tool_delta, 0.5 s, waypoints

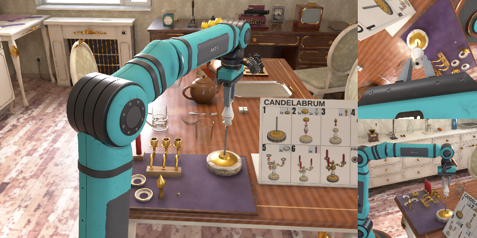R 169 453 1007, 0 100 0, -49 0 -87, 27. Camera 730, 0 46 89, 100 0 0

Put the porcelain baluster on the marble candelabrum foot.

R499501512500500500473
